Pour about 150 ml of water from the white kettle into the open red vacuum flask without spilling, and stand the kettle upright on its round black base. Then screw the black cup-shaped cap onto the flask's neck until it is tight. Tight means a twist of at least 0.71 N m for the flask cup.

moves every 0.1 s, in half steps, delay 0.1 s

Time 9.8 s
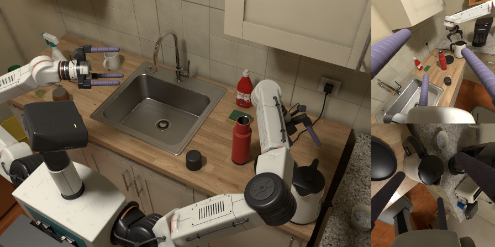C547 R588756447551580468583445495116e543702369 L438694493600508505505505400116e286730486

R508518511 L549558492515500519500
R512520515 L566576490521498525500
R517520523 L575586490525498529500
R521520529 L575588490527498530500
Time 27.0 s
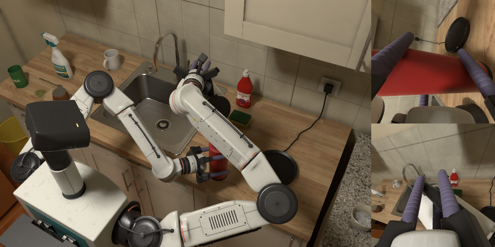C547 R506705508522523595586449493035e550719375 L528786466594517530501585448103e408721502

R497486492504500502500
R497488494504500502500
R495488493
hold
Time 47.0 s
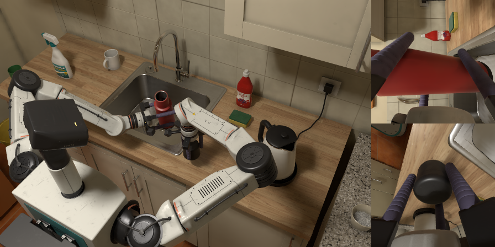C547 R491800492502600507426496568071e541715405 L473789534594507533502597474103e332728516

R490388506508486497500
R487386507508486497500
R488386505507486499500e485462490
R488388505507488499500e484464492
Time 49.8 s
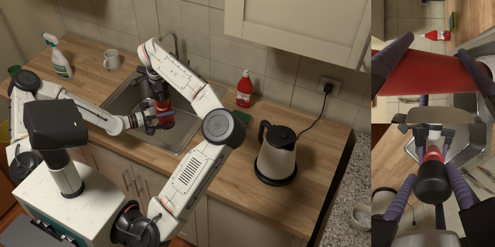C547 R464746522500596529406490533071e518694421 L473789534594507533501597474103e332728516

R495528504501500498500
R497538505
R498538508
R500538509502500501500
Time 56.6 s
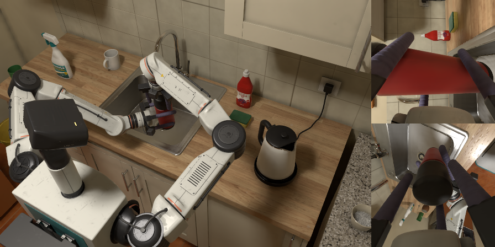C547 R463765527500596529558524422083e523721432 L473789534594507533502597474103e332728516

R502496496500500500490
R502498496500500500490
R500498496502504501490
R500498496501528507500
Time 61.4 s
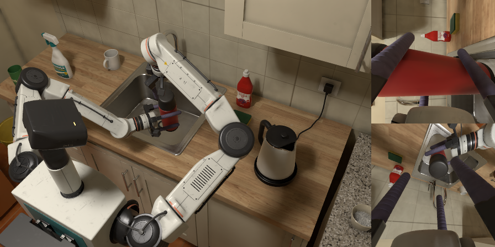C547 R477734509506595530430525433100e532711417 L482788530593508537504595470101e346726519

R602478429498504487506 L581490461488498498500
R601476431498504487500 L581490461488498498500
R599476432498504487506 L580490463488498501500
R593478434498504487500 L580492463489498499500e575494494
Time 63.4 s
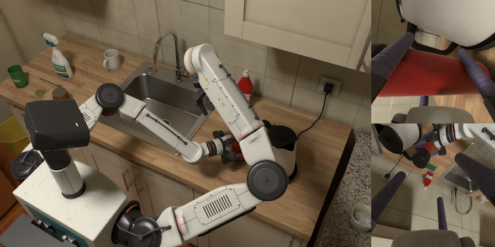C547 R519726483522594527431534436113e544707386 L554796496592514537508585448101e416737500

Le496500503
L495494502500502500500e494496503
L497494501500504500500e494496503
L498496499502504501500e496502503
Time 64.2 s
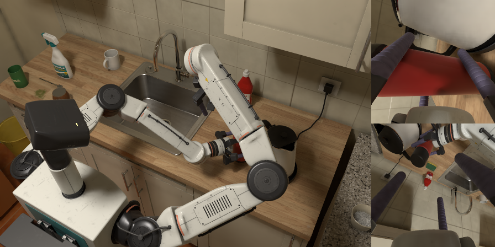C547 R519726483522594527431534436113e544707386 L555796496593514534506585448101e415736501

L496496498
hold
R493498501
L498496499
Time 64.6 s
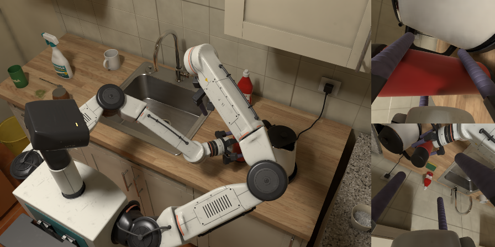C547 R518726483522594527431534436113e544707386 L555796496593514534506585448101e415737501

R493498501
L496496500
hold
hold
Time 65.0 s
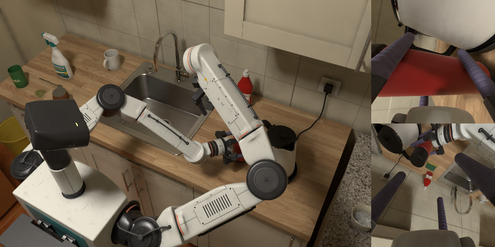C547 R518726484522594527431534436113e544707387 L555796496593514534506585448101e415737501

L495506497502504501500
L491518495501508503500
L492520498
L494512499
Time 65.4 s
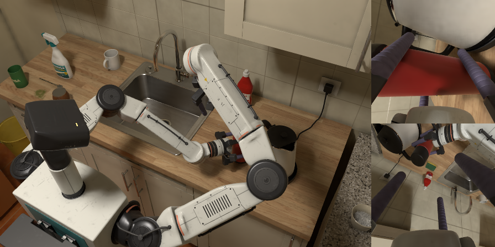C547 R518726484522594527431534436113e544707387 L554799495594515531503585448101e414739502

L496504498
hold
hold
hold
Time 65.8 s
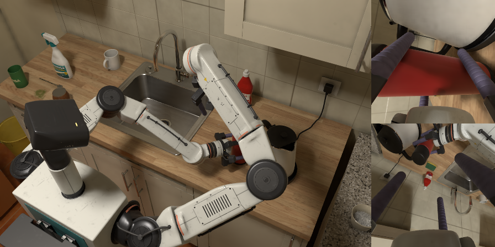C547 R518726483522594527431534436113e544707386 L554801496594515531504585448101e414740502

L496496500
hold
hold
L498496499
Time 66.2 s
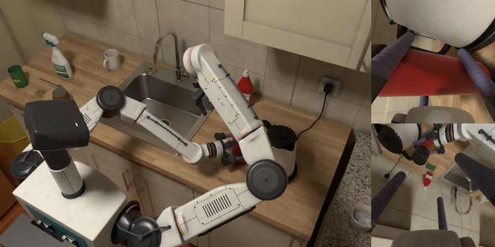C547 R518726484522594527431534436113e544707386 L554801496594515531503585448101e414740502

L496496498
hold
hold
hold
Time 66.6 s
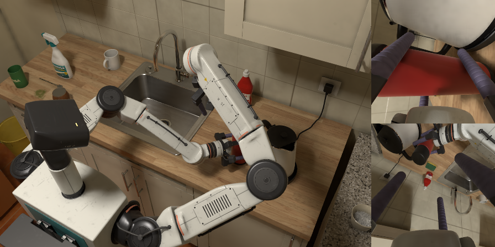C547 R518726484522594527431534436113e544707387 L554801496594515531503585448101e414739502

L496496500500500500515
hold
hold
hold
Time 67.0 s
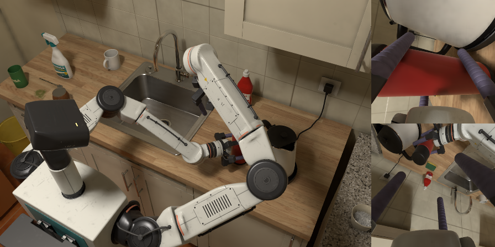C547 R518726484522594527431534436113e544707386 L554800496594515531504585448116e414739502

hold
L488498496
L472498488
L452494484501502498500
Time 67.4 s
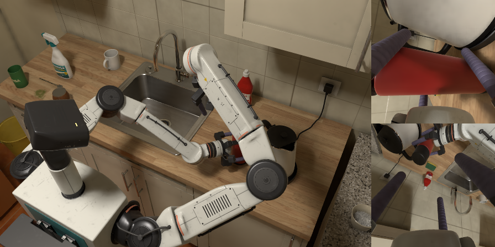C547 R518726484522594527431534436113e544707387 L553801495594515531503585448116e413738503

L438488481
L431486477500500500500
L429486476
L434482484
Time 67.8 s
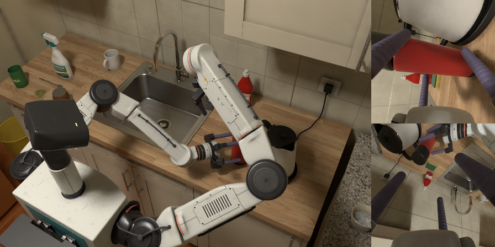C547 R518726484522594527431534436113e544707387 L539798491594515530503585448116e405733507

L441474496
L452460513
L465448533
L476448537
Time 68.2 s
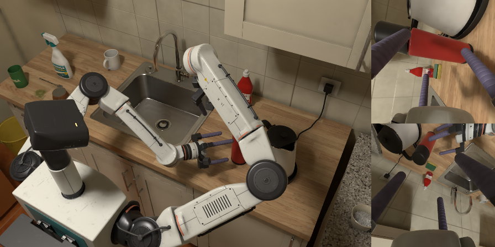C547 R518726483522594527431534436113e544707386 L528792491594515530503585448116e395725511

L483456532
L490472520
L495488509
hold
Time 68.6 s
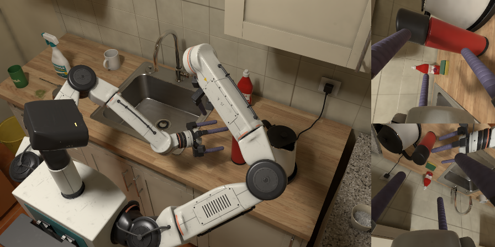C547 R518726484522594527431534436113e544707386 L525785497594515530503585448116e390721512

hold
hold
hold
hold
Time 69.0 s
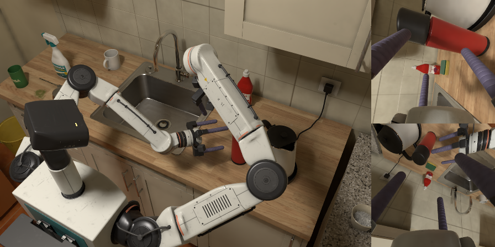C547 R518726484522594527431534436113e544707386 L525784498594515530503585448116e390721512

hold
hold
hold
hold
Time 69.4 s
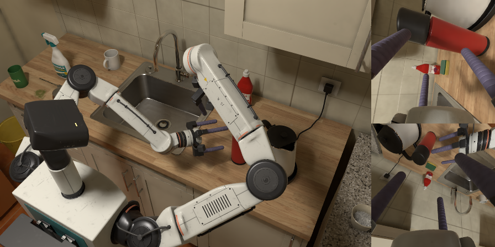C547 R518726484522594527431534436113e544707386 L525784498594515530503585448116e390721512

hold
hold
hold
hold
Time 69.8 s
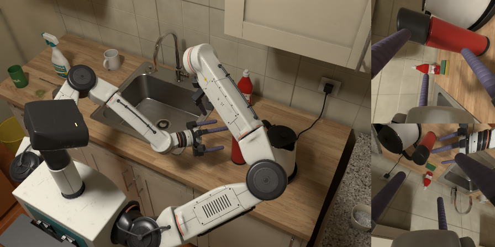C547 R518726484522594527431534436113e544707386 L525784498594515530503585448116e390721512

hold
hold
hold
hold
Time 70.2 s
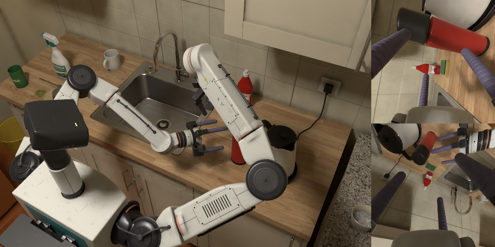C547 R518726484522594527431534436113e544707386 L525784498594515530503585448116e390721512

done
